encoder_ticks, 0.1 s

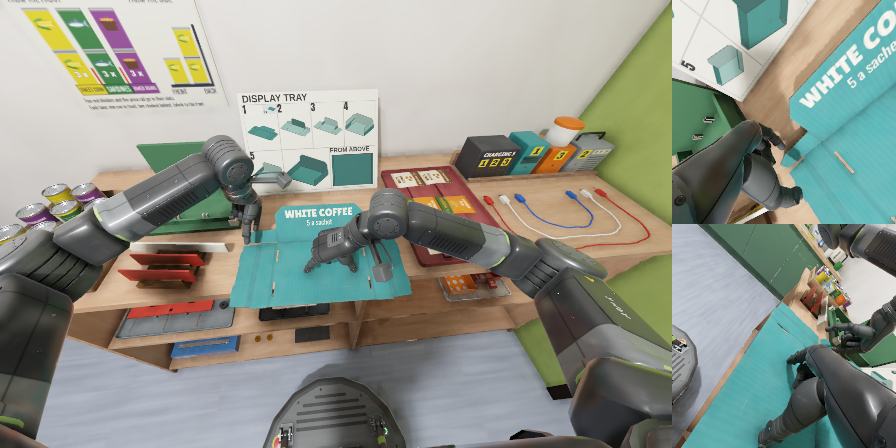R joints 64 36 -68 116 73 -66 -16, 392 -20 19, 10 -1 -99, 6 100 0, 72, tips 16 -12 123, 15 105 124, 6 44 74, -10 40 66, -21 39 60. L joints 78 34 -70 93 62 -99 46, 502 179 43, -42 18 -89, -90 2 43, 40, tips 15 -9 125, 15 -84 126, 6 -43 74, -10 -40 66, -21 -39 60. Torso joints 259. Base. Head -5 44. Camera 109 -7 497, 67 -6 -74, -9 -100 1
2772,2459,1277,3367,2880,1301,1864,72,16,-12,123,15,105,124,6,44,74,-10,40,66,-21,39,60,2931,2439,1247,3105,2754,916,2571,40,15,-9,125,15,-84,126,6,-43,74,-10,-40,66,-21,-39,60,259,0,0,2048,1992,2548

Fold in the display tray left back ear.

2767,2459,1274,3365,2874,1306,1862,72,15,-12,123,16,106,124,6,44,74,-10,40,66,-21,39,59,2931,2439,1247,3105,2754,916,2571,39,15,-10,125,15,-84,126,6,-43,74,-10,-41,66,-21,-39,60,259,0,0,2048,1992,2548
